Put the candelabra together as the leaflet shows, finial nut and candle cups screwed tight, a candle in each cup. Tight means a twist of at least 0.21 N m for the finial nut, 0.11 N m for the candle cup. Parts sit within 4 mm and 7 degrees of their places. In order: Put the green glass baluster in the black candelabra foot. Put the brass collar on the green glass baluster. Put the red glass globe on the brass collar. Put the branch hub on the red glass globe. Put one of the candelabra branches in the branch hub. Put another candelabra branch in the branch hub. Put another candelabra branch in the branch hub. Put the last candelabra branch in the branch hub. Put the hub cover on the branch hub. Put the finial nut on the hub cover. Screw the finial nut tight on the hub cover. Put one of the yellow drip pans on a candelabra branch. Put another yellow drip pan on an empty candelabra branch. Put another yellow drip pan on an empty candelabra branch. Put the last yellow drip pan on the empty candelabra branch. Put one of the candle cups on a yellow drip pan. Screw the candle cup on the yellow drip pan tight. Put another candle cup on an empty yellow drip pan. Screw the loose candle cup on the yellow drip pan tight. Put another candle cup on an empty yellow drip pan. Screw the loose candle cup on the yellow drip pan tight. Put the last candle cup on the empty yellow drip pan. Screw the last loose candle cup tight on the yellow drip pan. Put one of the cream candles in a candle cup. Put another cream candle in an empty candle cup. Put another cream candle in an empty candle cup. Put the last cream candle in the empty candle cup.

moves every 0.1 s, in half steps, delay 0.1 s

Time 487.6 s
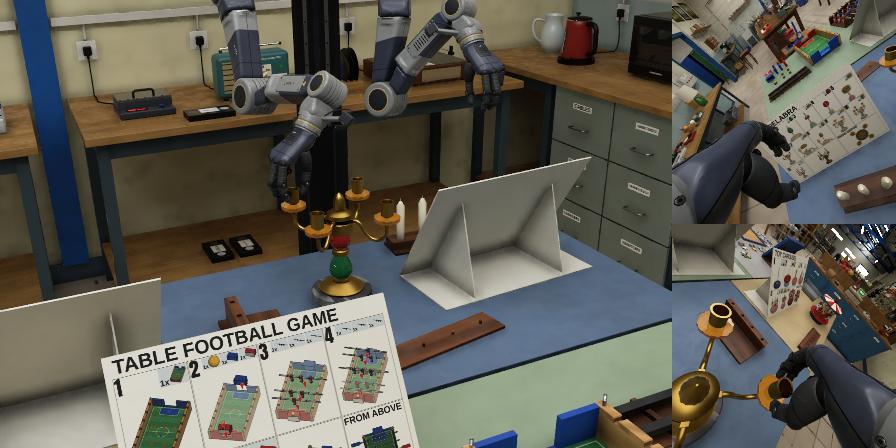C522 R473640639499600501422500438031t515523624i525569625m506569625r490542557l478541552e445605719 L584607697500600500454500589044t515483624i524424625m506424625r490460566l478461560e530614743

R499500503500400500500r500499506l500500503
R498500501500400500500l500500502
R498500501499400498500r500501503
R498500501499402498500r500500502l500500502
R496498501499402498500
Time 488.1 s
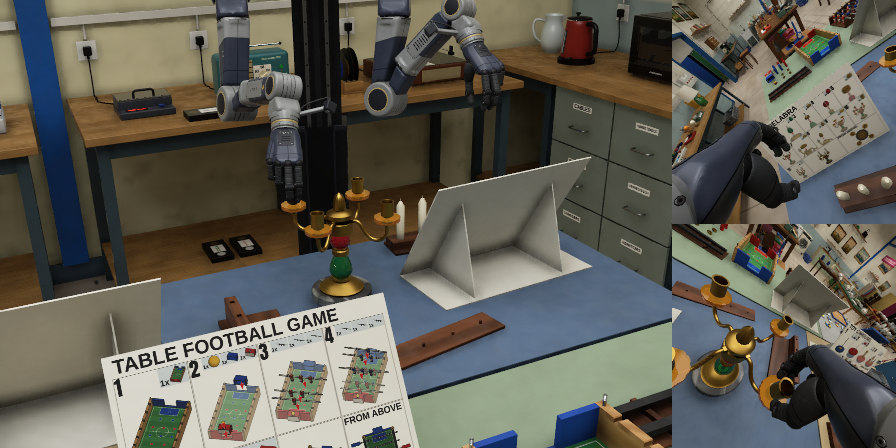C522 R473640639498600500515500401031t515524624i524569625m506570625r490540565l478539557e433612731 L584607697500600500454500589044t515483624i524424625m506424625r490460566l478461560e530614743

R496498500499400498500l500500502
R497500499500400500500
R498500501502400499500
R498498501502398499500l501500500
R498496501501408497500
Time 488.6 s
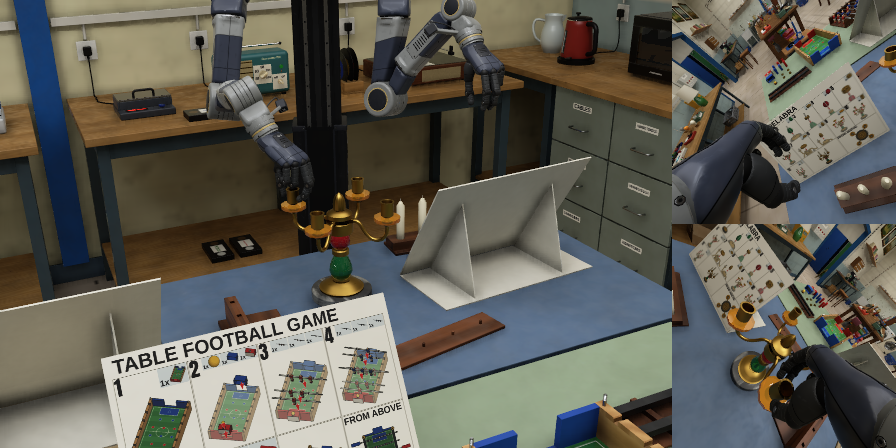C522 R473640639499600497584500446031t515524624i524569625m506570625r490540566l478539559e427607721 L583607697500600500454500589044t515483624i524424625m506424625r490460566l478461560e530614743

R499496503501426497500
R499496503502450499500
R499496503500478500500
hold
hold
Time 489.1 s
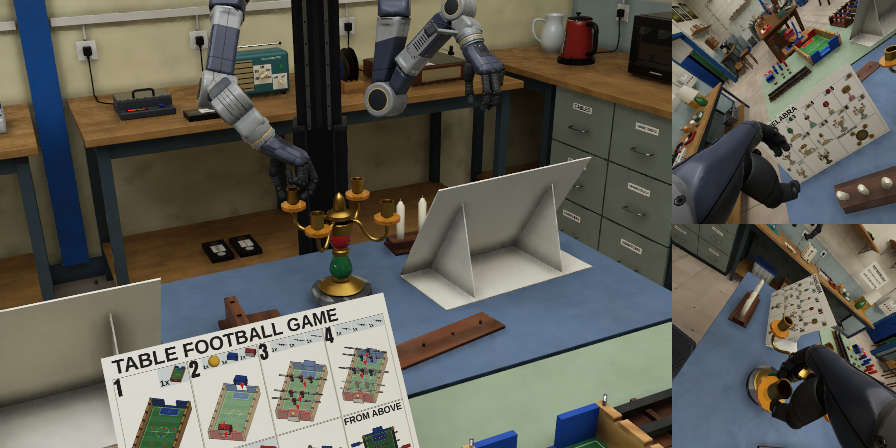C522 R473640639501600498599499511031t515524624i524569625m506570625r490540566l479539559e426598706 L583607697500600500454500589044t515483624i524424625m506424625r490460566l478461560e530614743

hold
Rt500506500i500494500m500493500
Rt500504500i500497500m500497500
Rt500506499m500498499r500500499l500500499
Rt501511497i499498499m500497498r500500497l500500497
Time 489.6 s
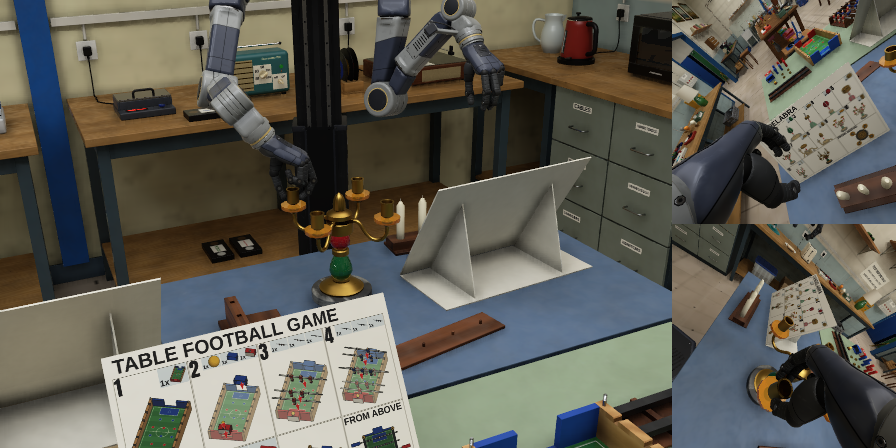C522 R473640639501600498599499511024t515527624i524566625m506565625r490540566l479539559e426598706 L583607697500600500454500589044t515483624i524424625m506424625r490460566l478461560e530614743

Rt501515496i499495499m500494498
Rr500500497l501500497
R501498504500510500500t501514496i499493498m500494498r500500497
R501500504500532500500t501515496i499492498m500493498r500500497l501501498
R501500504500556500500r500500497l500500498
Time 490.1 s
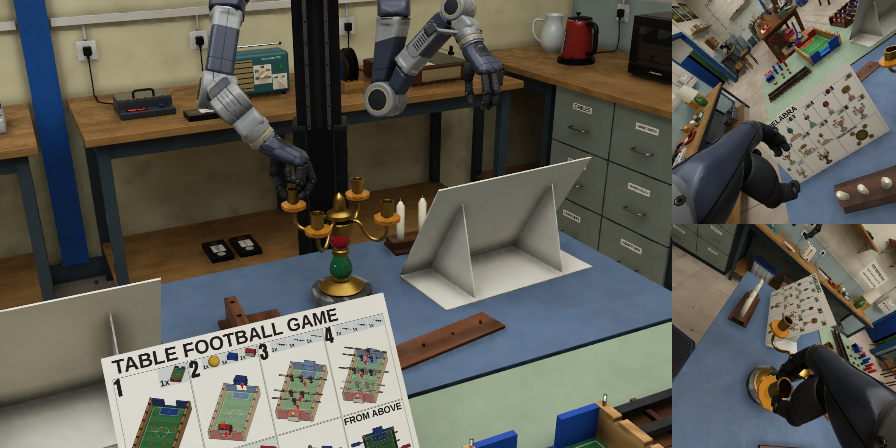C522 R472640639501600498600499508021t515529624i523565625m506564624r490540562l479539556e426598707 L583607697500600500454500589044t515483624i524424625m506424625r490460566l478461560e530614743

R501500504500580500500r500500497l500500498
R501500504500596500500i499494499l500500498
R501500502500602500500
R501500502500602500500r499501499l500501499
R501500502500602500500
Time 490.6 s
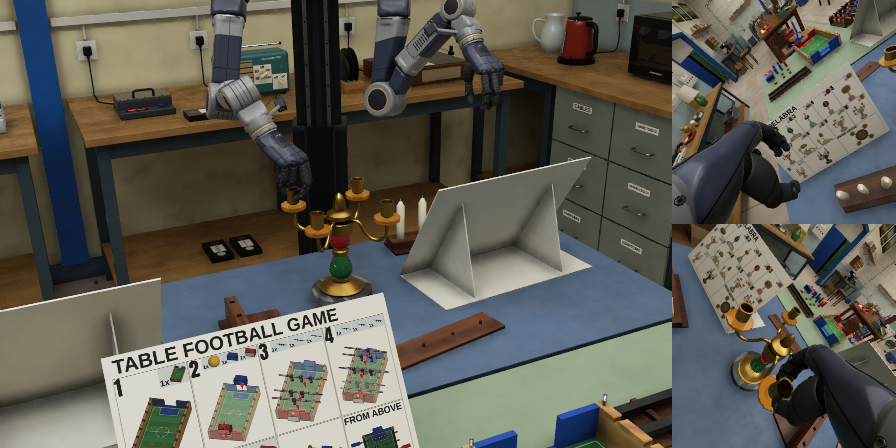C522 R472640639499600499578500437020t515529624i523565625m506564625r491540558l479540552e428609724 L583607698500600500454500589044t515483624i524424625m506424625r490460566l478461560e530614743

R501500502500600500500
R501500502498600501500t503515496r500501499l500501499
R501500502499602503500
R501500502501602502500
R501500502500602500500i499493498r500502499
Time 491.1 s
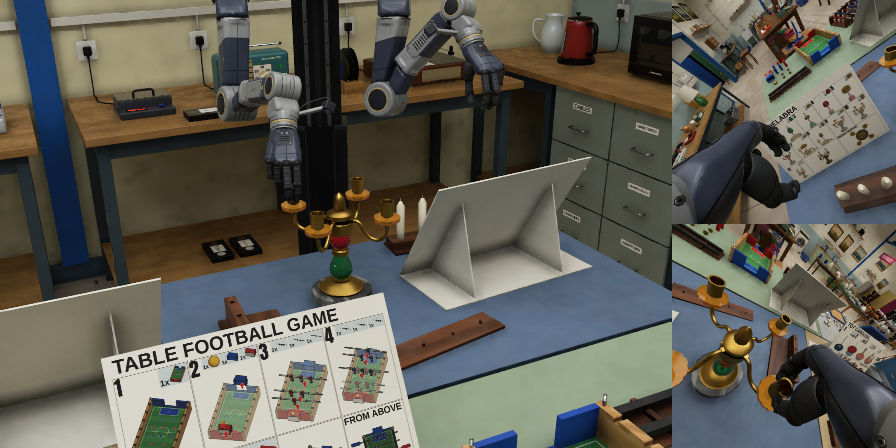C522 R472640639499600500504500400020t515529624i523565625m506564625r490541557l478541552e435611730 L583607697500600500454500589044t515483624i524424625m506424625r490460566l478461560e530614743

R501500502501602502500
R499500503501602502500
R499500503501602502500
R499500503501602502500
R497500503501602502500
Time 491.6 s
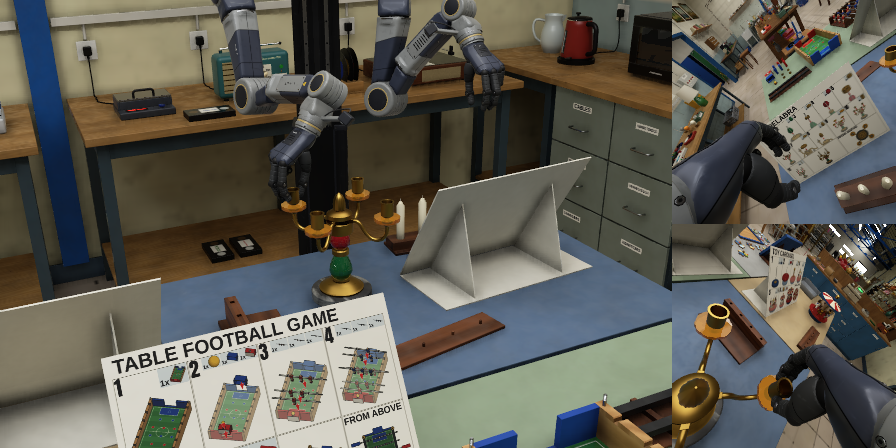C522 R473640639499600501420500439020t515529624i523565625m506564625r490543556l478542551e450602716 L584607697500600500454500589044t515483624i524424625m506424625r490460566l478461560e530614743

R498500505500592500500
R498500505502574499500
R498498505502550499500
R498498505500522500500
hold
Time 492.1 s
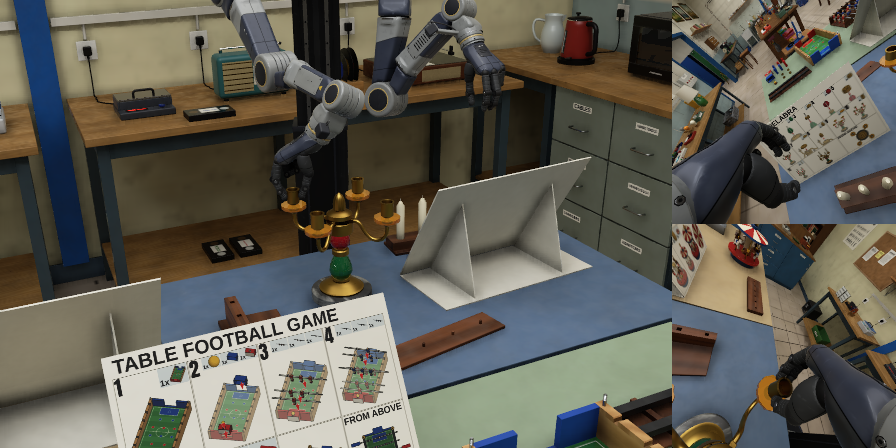C522 R473640639500600502401499517020t516529624i524565625m506564625r490543556l478542551e463585702 L584607697500600500454500589044t515483624i524424625m506424625r490460566l478461560e530614743

hold
hold
R497500503500498500500t500508498i500496499m500497499
R497500503500492500500t500501500i500499500m500499500
R497500503500474500500t500499500i500501500m500501500
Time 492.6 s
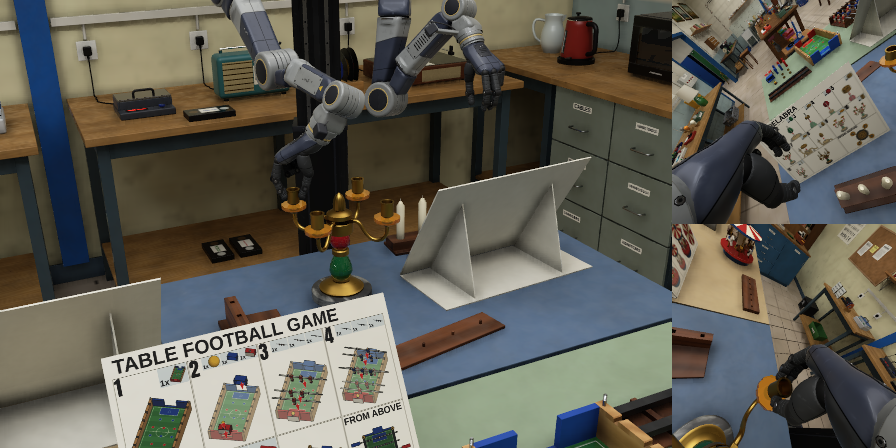C522 R473640640500600502402499521021t516529624i524565625m506564625r490543556l478542551e463584702 L584607697500600500454500589044t515483624i524424625m506424625r490460566l478461560e530614743

R497500503500452500500t500497500i500503500m500503500
R498500501500424500500i500503500m500504500e452566542
R497498499499404498500
R499498503500396500500t500499500
R499498503500396500500t499499500m500501500r500500503l500499501
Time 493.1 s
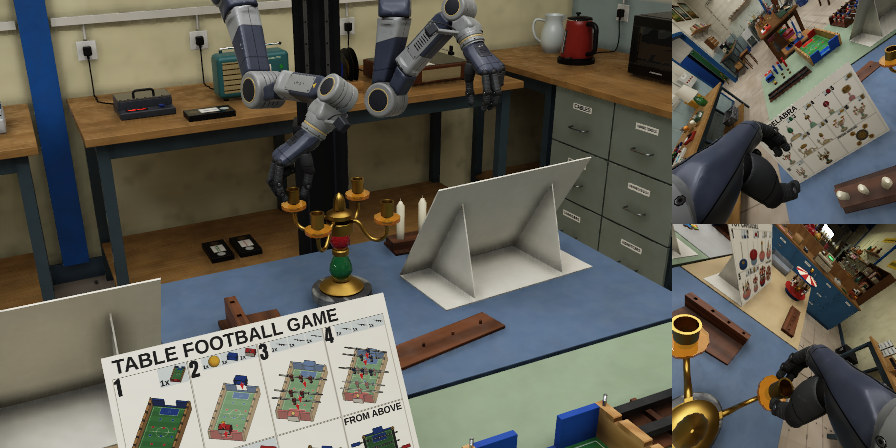C522 R473640639499600501409500458028t517526624i524569625m506568625r490543556l478542551e453599711 L584607697500600500454500589044t515483624i524424625m506424625r490460566l478461560e530614743

R499500503500396500500m500501500r500499504l501498505
R499498503498396501500t499499500i500501500r500498507l500499504
R499498503499396498500m500501500r500499504l500499503
R498498501499396498500r500501503l500500502
R498500501498398501500r500500502
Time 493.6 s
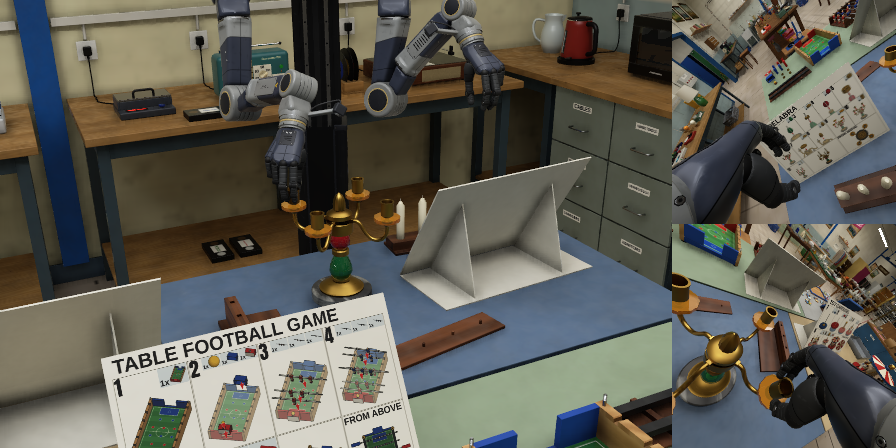C522 R473640640498600500486500401030t516524624i524570625m506569625r490541562l478540556e436611728 L584607697500600500454500589044t515483624i524424625m506424625r490460566l478461560e530614743

R498500501498400501500l500500502
R498500501499400498500r500500502
R497498499501400497500r500500502l500500502
R497498499502400499500r500499501
R498498501502396499500r500499501
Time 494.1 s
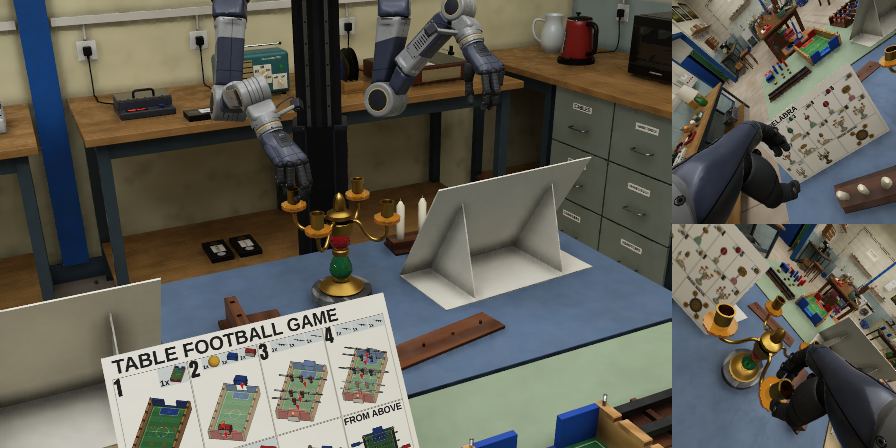C522 R473640640499600498566500425030t516524624i524570625m506569625r490541565l478540558e429611728 L583607697500600500454500589044t515483624i524424625m506424625r490460566l478461560e530614743

R498498501501394497500l501499501
R498498501501396497500
R496496501502412499500
R499496503502432499500
R500496504502460499500
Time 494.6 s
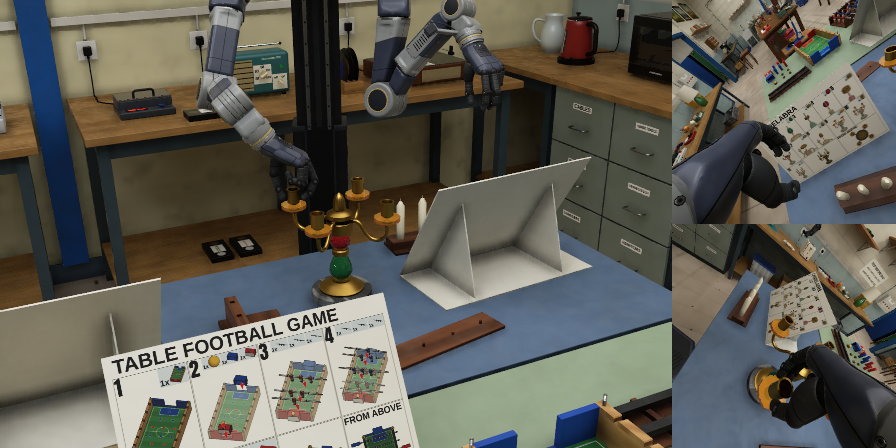C522 R473640639501600498599500515030t516524624i524570625m506569625r490540566l479539560e425598707 L583607697500600500454500589044t515483624i524424625m506424625r490460566l478461560e530614743

R499496503500486500500
hold
hold
R499498503t499502500i500497500m500498500
Rt499510500i500489500m500490500
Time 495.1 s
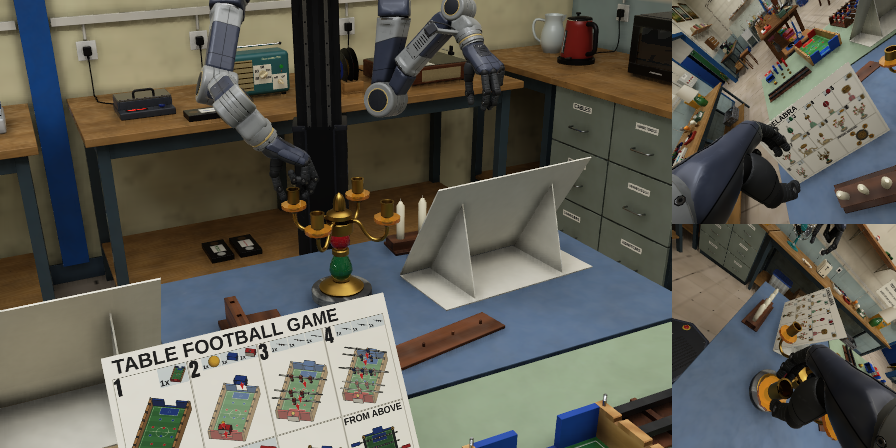C522 R473640639501600498596500526030t516524624i524570625m506569625r490540566l479539560e426594702 L583607698500600500454500589044t515483624i524424625m506424625r490460566l478461560e530614743

Rt500503500i500498500m500499500
Rt501510497i499496498m500497498r500500498l500501498
Rt502518494i498494497m499495497r500500497l500500497
Rt502521493i498491497m499492497l501500497
R501498504499502498500i499489497m500491497r500500497l501500497
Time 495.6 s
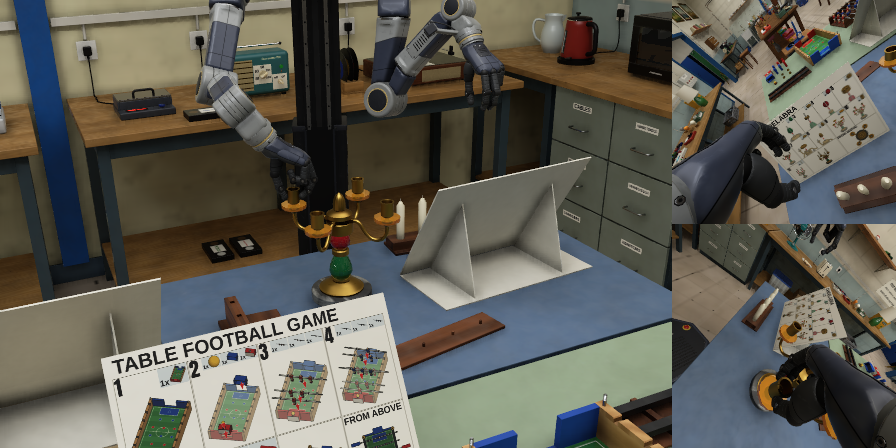C522 R472640639501600498597500526020t515529624i524565625m506565624r490540564l479539557e426594702 L583607697500600500454500589044t515483624i524424625m506424625r490460566l478461560e530614743

R501498504499520498500t502520494i499489497r500500497
R501498502500544500500l500500498
R501500502500572500500i498491497r500500497l500500498
R501500502500596500500l500500498
R501500502500608500500
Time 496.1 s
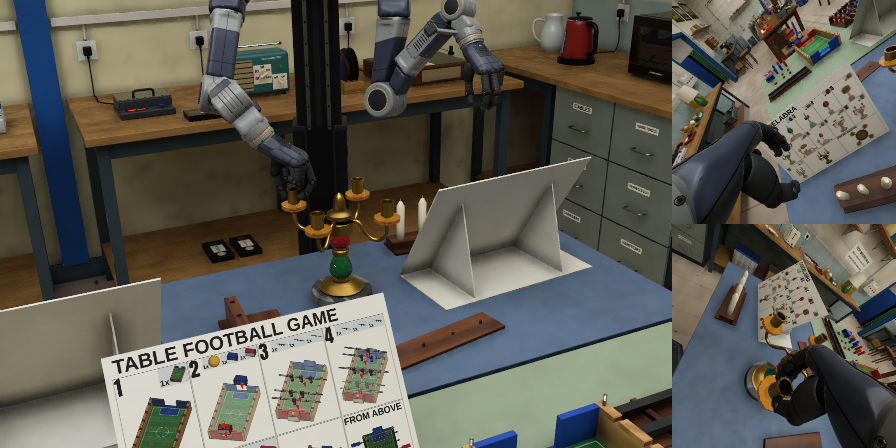C522 R473640639501600498600499495020t515529624i524564625m507564624r491540560l479539554e425601711 L583607697500600500454500589044t515483624i524424625m506424625r490460566l478461560e530614743

R501500502500610500500t502521493r499501498l500501498
R503498501500608500500
R502498499498606501500e535520551
R500498500498592501500r500501499l500501499e542512535
R500498500498572501500
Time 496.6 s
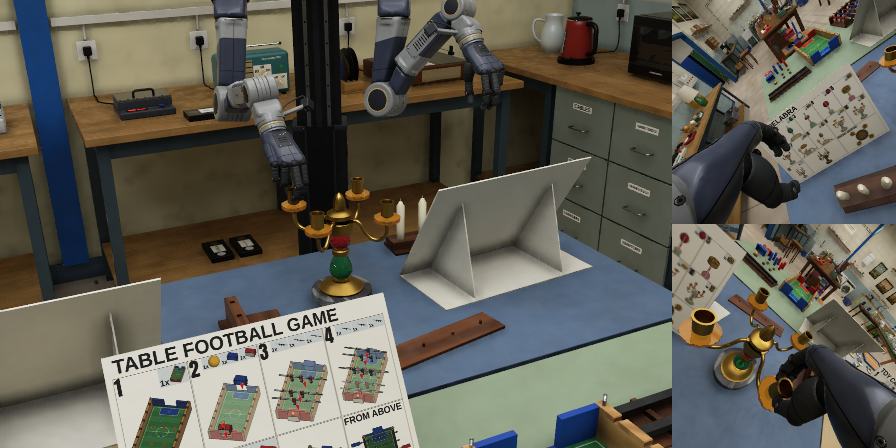C522 R473640639499600499541500409020t514529624i524564625m507564624r490541558l479540552e431612730 L583607697500600500454500589044t515483624i524424625m506424625r490460566l478461560e530614743

R500498500498556501500
R500498500498546501500t504521493m499492497r500501499l500501500
R500498500500542500500
R498498501501540502500
R498498501501540502500
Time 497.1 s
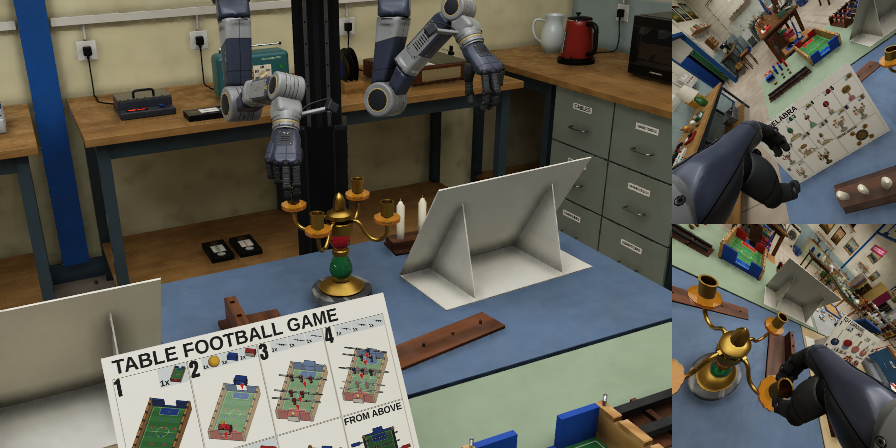C522 R473640639499600499493499400020t514529624i524564625m506564624r490542556l478542551e436612732 L583607697500600500454500589044t515483624i524424625m506424625r490460566l478461560e530614743

R500498500500540500500
R500498500500538500500
R499498503500538500500
R499498503500540500500
R498500501501540502500
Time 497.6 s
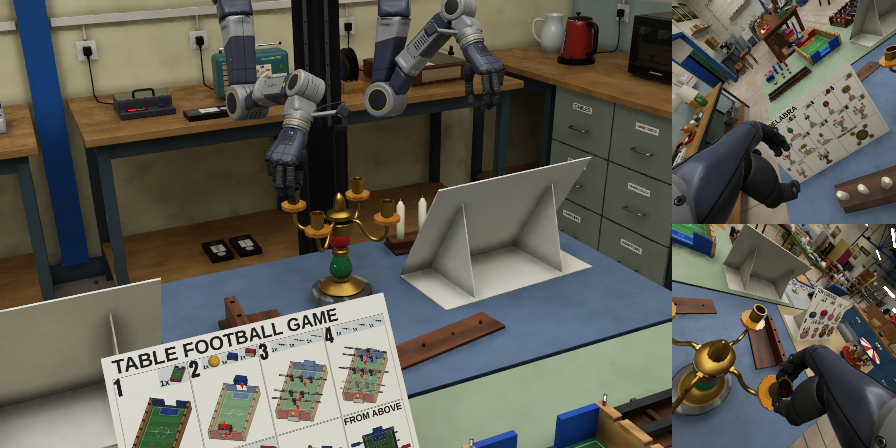C522 R473640639499600500457499410020t515530624i524565625m506564624r490542556l478542551e441610727 L583607697500600500454500589044t515483624i524424625m506424625r490460566l478461560e530614743

R499498503501538502500
R499498503500538500500
R499498503500538500500
R499498503500540500500
R497498503500540500500
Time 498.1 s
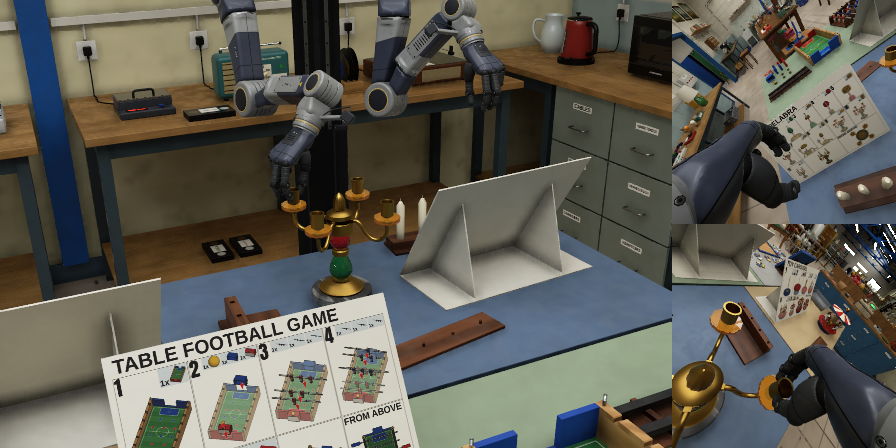C522 R473640639498600501427499431020t514530624i524565625m506564624r490542556l478542551e447606721 L584607697500600500454500589044t515483624i524424625m506424625r490460566l478461560e530614743

R497498503500538500500
R497498503500530500500
R497498503500522500500
R497498503500516500500
R497498503500498500500
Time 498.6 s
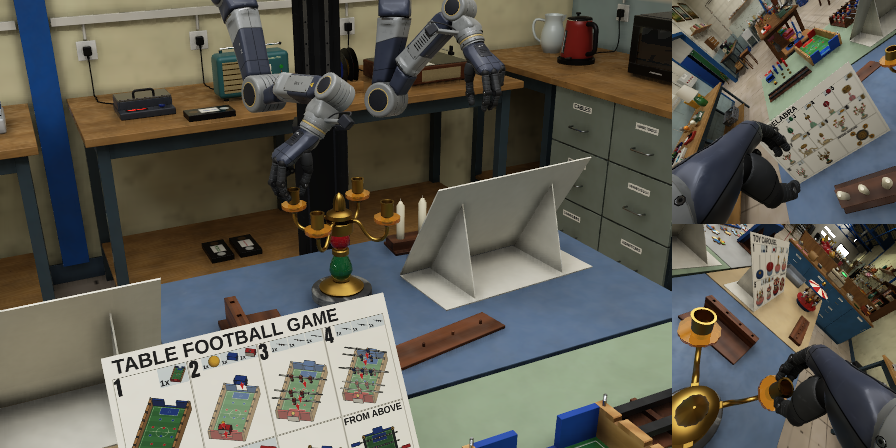C522 R473640639498600501412499453020t511530623i524564625m506565624r490542556l478542551e453602716 L584607697500600500454500589044t515483624i524424625m506424625r490460566l478461560e530614743

Rt508520494m500490496r500501499
hold
hold
hold
R498498501500510500500
R498498501500522500500
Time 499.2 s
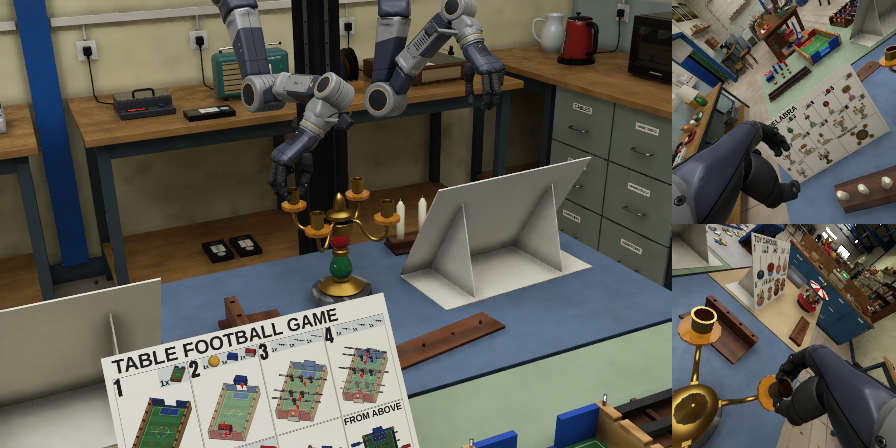C522 R473640640498600501412499452020t513530624i524565625m506564624r490543556l478542551e453602716 L584607697500600500454500589044t515483624i524424625m506424625r490460566l478461560e530614743

R499498503500526500500
R499498503499524498500
R498498501500514500500t509520493
R498498501500506500500
hold
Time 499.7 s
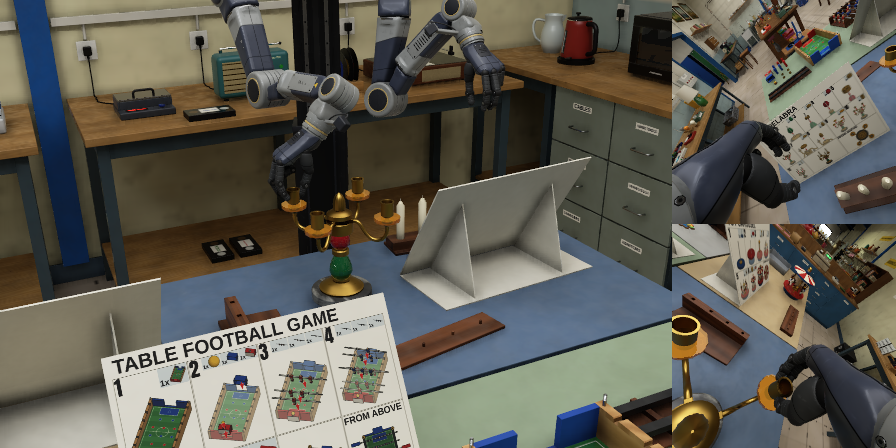C522 R473640640499600501405499469019t511530623i524564625m506564624r490543556l478542551e456598713 L584607697500600500454500589044t515483624i524424625m506424625r490460566l478461560e530614743

Rt511520493i498490497
R499498503500500500500
hold
hold
hold
R498500501t511520493
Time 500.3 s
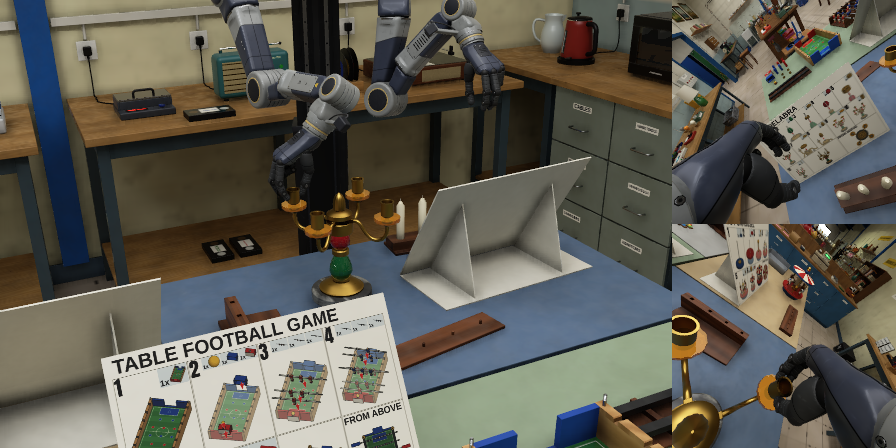C522 R473640640499600501405499469019t512530623i524565625m506564624r490543556l478542551e456598713 L584607697500600500454500589044t515483624i524424625m506424625r490460566l478461560e530614743

Rt507511497i499494499m500495498 Lt500498500m500501500
R498498501t501501500i500499500m500499500 Lt500491499i499504500m500504499r500500499l500500499
Rt500499500i500501500m500501500 Lt500498500i500501500m500501500r500501500
Rt500498500i500503500m500503500 Lt500490499i500505500m500505499r500500499l501500498
Rt501497500i500504500m500504500 Lt500500501i500501500m500500501r500500501l501500500
Rt502492500i500507500m500507500r500499502l500499501 Lt500503500
Rt502490500i499508500m500510500r500498504l501498503 Lt500505501r500500501l500500501
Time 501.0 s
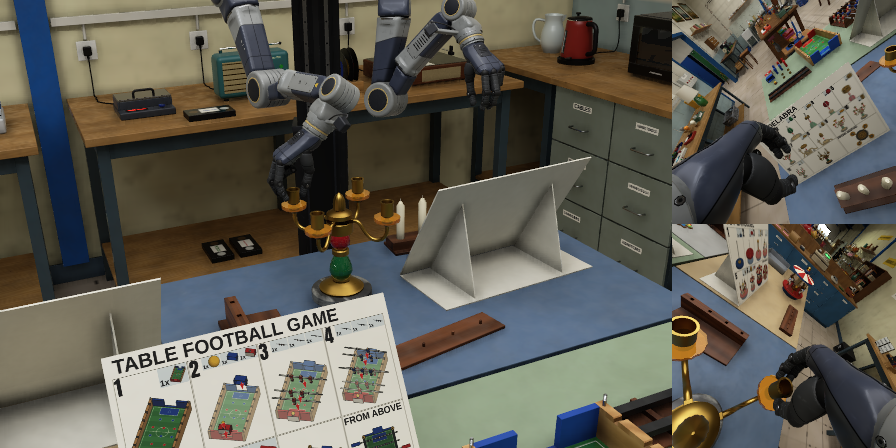C522 R473640639499600501405499469026t511527624i525568625m506567624r490543556l478542551e456598713 L584607697500600500454500589031t515474624i524428625m506428625r490460565l479461558e530614743

Rt502492500m500507500r500499503l501498506 Li500499500
Rm500503501r500499506l500499504 Lt500501500
Rt501499501
R497488503l500500502 L487502501500504500500
R497466503t501500500r500500502 L467508498500514500500
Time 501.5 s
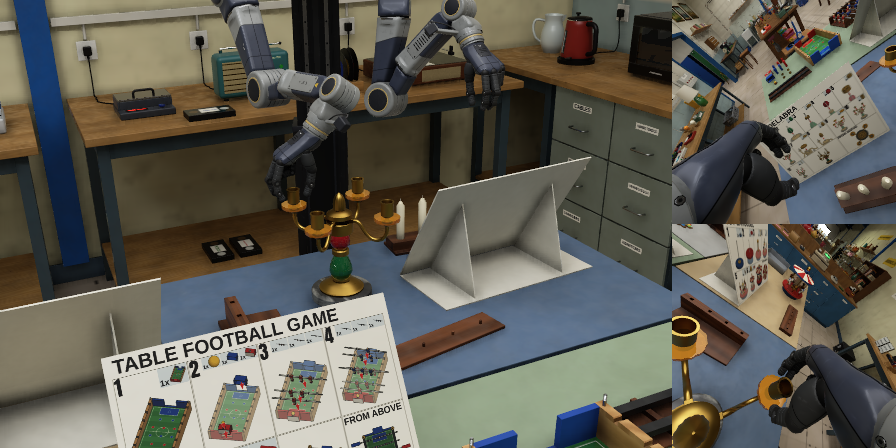C522 R473640640499600501405499470044t514517624i524576625m506576625r490541562l478540556e456598713 L584607697500600500454500589038t515479624i523427625m506426626r490460566l479461559e530614743

R491450499t501500500r500500502 L454518497499520498500
R480448493500496500500l500500501 L452532497499520498500e541494643
R472450487500494500500r500500502 L450542498498518501500e540480637
R461448483500494500500l501500501 L445552496499518503500e533468624
R441440482500490500500 L435564493500520500500
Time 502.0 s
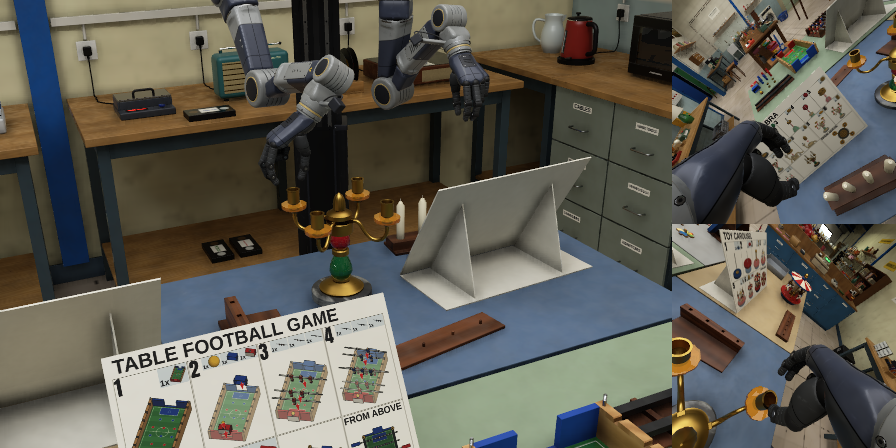C522 R470629638499600501406499467044t515517624i524576625m506576625r490541565l478540558e455597711 L573614696501600500469500595038t515480624i524427625m506426626r490460566l479461559e538613772

R425436489500486500500 L430572491498522501500
R415442501500486500500l500499501 L428578492498522501500
R408448512500484500500 L429580493498522501500
R406456524500482500500 L431580493498522501500
R407462530498482501500 L437576492498522501500
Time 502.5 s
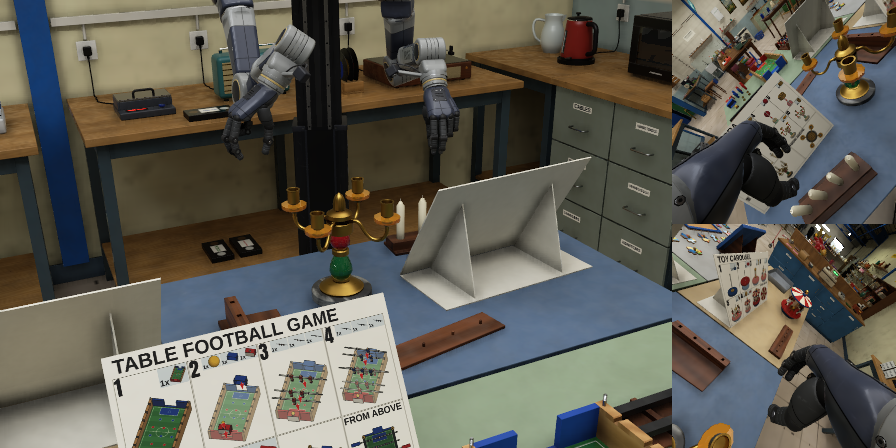C522 R450613636499600501410500456044t515517624i524576625m506576625r490541566l479539560e445600710 L555634693500600500489500599038t515480624i524427625m506426626r490460566l479461559e546603794

R407466536498482501500 L441572493500522500500
R407472543500482500500 L448566494500518500500
R409476548500482500500 L457558495498516501500
R411480552500482500500 L464546497498514501500
R415484557500482500500 L473536498500512500500
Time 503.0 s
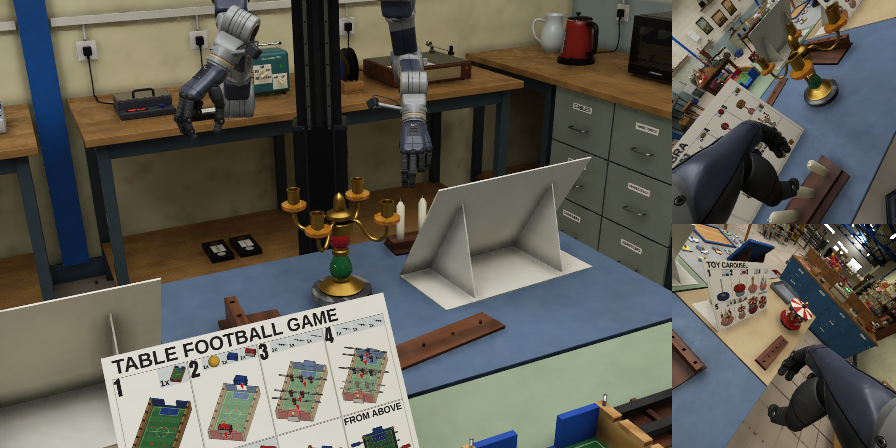C522 R424604646499600500419499441044t515517624i524576625m506576625r490541566l479539560e434606718 L540654691500600500507500600038t515480624i524427625m506426626r490460566l479461559e550602794

R416490561500482500500 L482526498499510498500
R420492564500482500500 L492512501
R424494568500482500500
R428498573500480500500
R432502578500480500500
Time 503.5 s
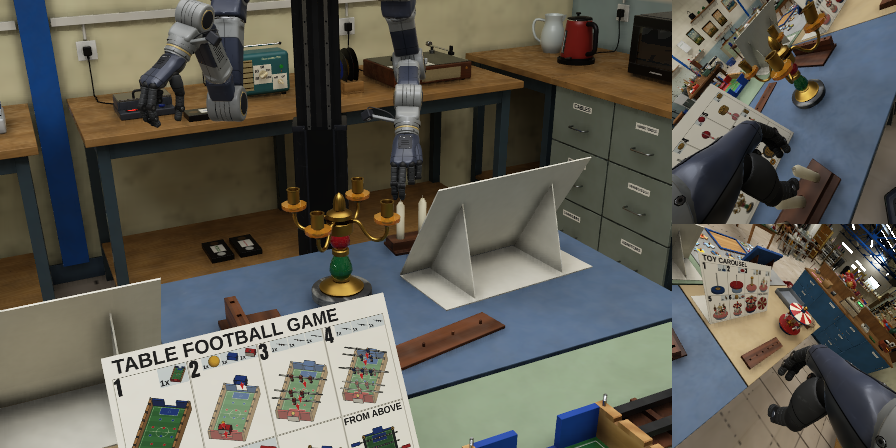C522 R401601662500600500431500428044t515517624i524576625m506576625r490541566l479539560e428611729 L535660690501600500514500599038t515480624i524427625m506426626r490460566l479461559e550603793

R436504583500482500500
R445508586501482502500
R458510585501482502500
R473512579500486500500
R486514570500488500500
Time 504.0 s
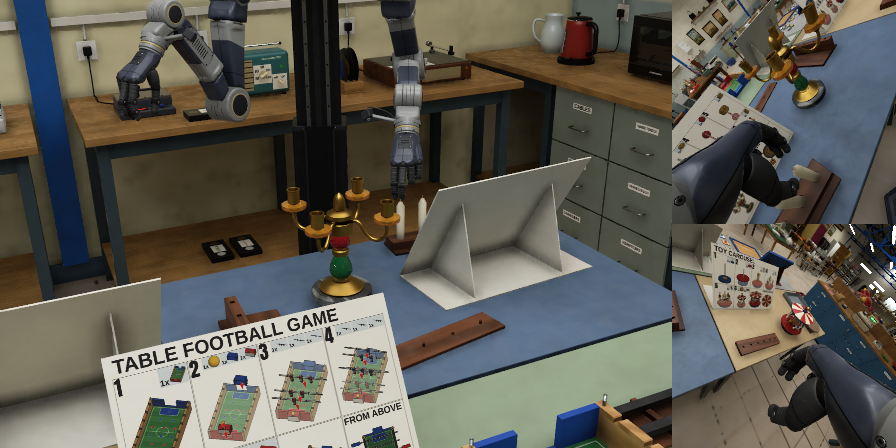C522 R385603684500600499445499416044t515517624i524576625m506576625r490541566l479539560e427614741 L535659690501600500514500599038t515480624i524427625m506426626r490460566l479461559e550603793

R497516559502490499500
R506514547502494499500
R508510531
R504504516500498500500
hold
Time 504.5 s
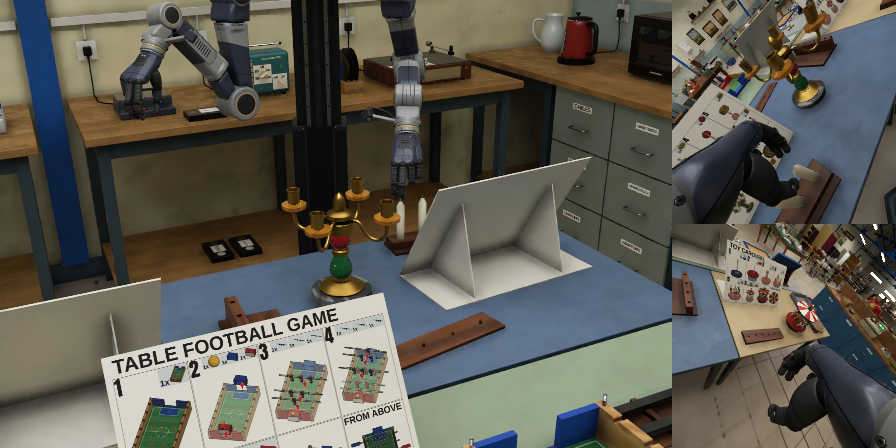C522 R384607698500600500452500412044t515517624i524576625m506576625r490541566l479539560e432615751 L535659690501600500514500599038t515480624i524427625m506426626r490460566l479461559e550603793

hold
hold
hold
hold
R503500501 L503500501
hold
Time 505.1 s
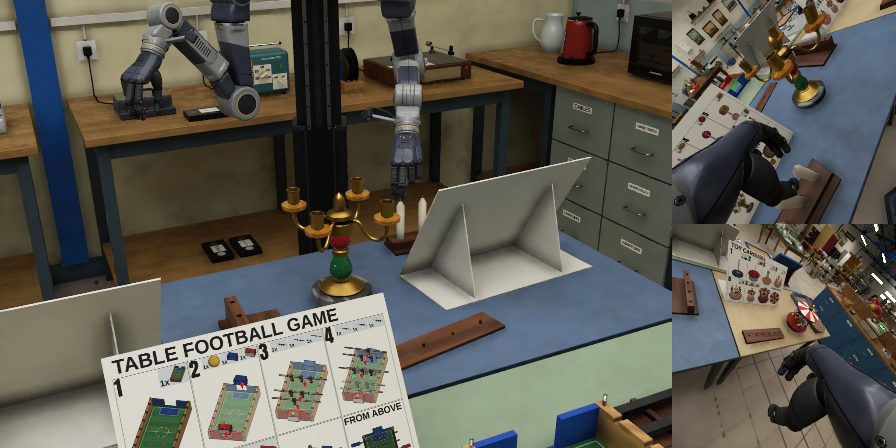C522 R384607699500600500452500412044t515517624i524576625m506576625r490541566l479539560e432615751 L535659690501600500514500599038t515480624i524427625m506426626r490460566l479461559e550603793

hold
L501520502
L501540504
L501544502
L501540502
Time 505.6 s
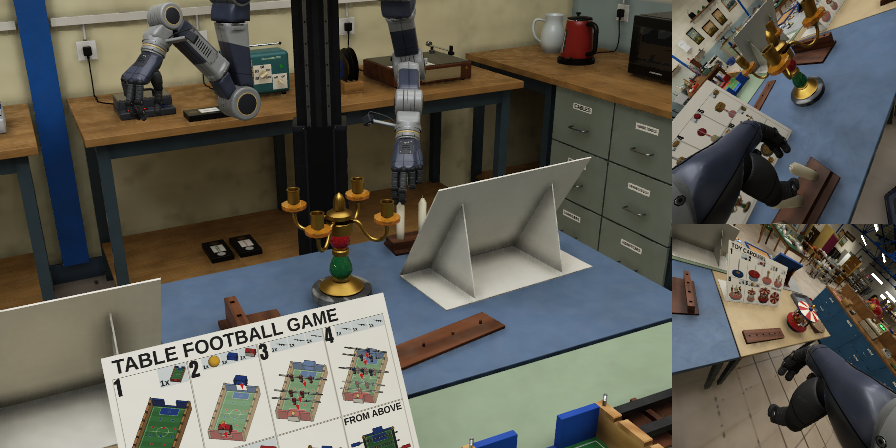C522 R384607699500600500452500412044t515517624i524576625m506576625r490541566l479539560e432615752 L536664690501600500514500599038t515480624i524427625m506426626r490460566l479461559e550603792

L501532502499500503500
L501524502
L501514502500500500500
hold
hold
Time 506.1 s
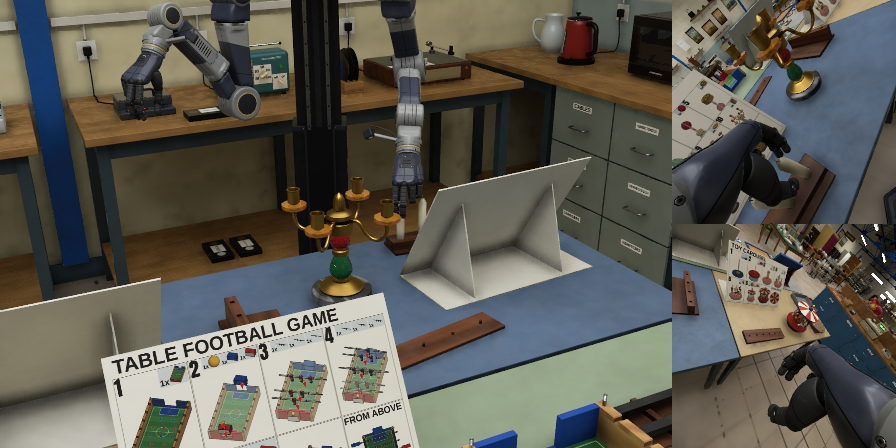C522 R384607699500600500452500412044t515517624i524576625m506576625r490541566l479539560e432615752 L536672690500600500514500599038t515480624i524427625m506426626r490460566l479461559e550604791

hold
Lt500492500i500507500m500509500
Lt500488500i500511500m500513500
Lt500489500i500511500m500513499
Li500504500m500506499
Li500505500m500503500
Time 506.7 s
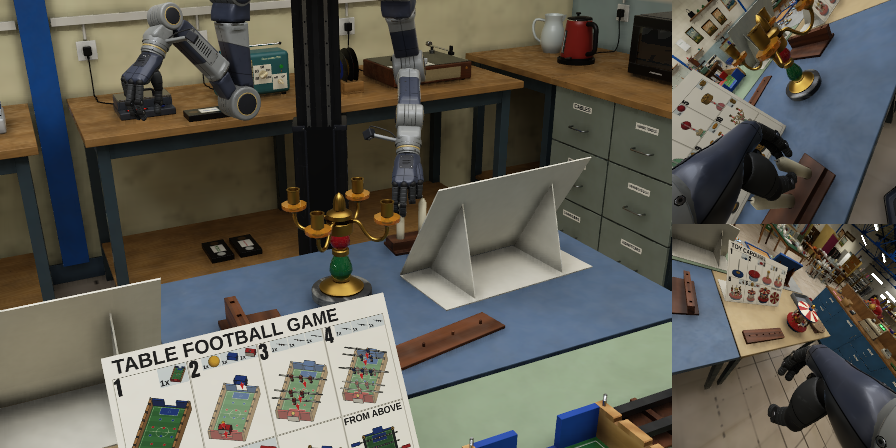C522 R384607699500600500452500412044t515517624i524576625m506576625r490541566l479539560e432615752 L536672690500600500514500599020t515471624i524435625m506436626r490460566l479461559e550604791

Lt500498499i500501500m500502499
Lt501490497i499505499m500506498r500500498l500499498
Lt501484494i499506497m499508496r500500497l501500497
L501486502t501488496i499505498m499506497r500500497l501500497
L501462502t501488496i499506498m500508497r500500497l501499498
L497438503t500488497r500500497l501500498
